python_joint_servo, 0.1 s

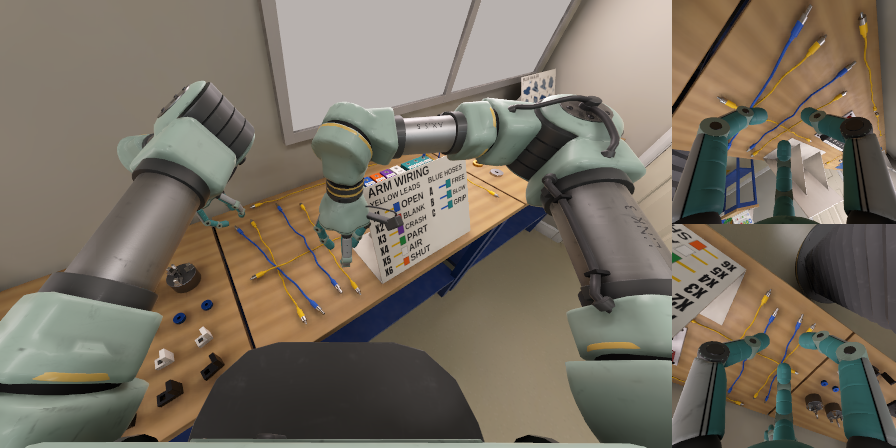R joints 102 17 -91 112 -113 107 116, 399 -13 246, 0 0 -100, -58 82 0, 40, tips 0 -27 146, 24 14 146, -24 14 147. L joints 106 -12 121 85 62 96 -82, 581 306 172, 21 -36 -91, 94 34 8, 45, tips 0 31 147, 26 -15 146, -26 -15 147. Torso joints 437. Base. Head 0 46. Camera 107 2 624, 69 0 -72, 0 -100 0
right.servo_j([1.780, 0.292, -1.580, 1.962, -1.967, 1.876, 2.023])
right.gripper.move(0.040)
right.move_thumb(0.000, -0.027, 0.146)
right.move_index(0.024, 0.014, 0.146)
right.move_middle(-0.024, 0.014, 0.147)
left.servo_j([1.851, -0.202, 2.109, 1.491, 1.075, 1.677, -1.428])
left.gripper.move(0.045)
left.move_thumb(0.000, 0.031, 0.147)
left.move_index(0.026, -0.015, 0.146)
left.move_middle(-0.026, -0.015, 0.147)
torso.move(0.437)
base.move(0.000, 0.000, 0.000)
head.move(0.002, 0.800)

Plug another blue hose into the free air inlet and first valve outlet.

right.servo_j([1.706, 0.276, -1.631, 1.936, -2.032, 1.822, 2.036])
right.move_thumb(0.000, -0.028, 0.146)
left.servo_j([1.834, -0.207, 2.112, 1.488, 1.095, 1.667, -1.425])
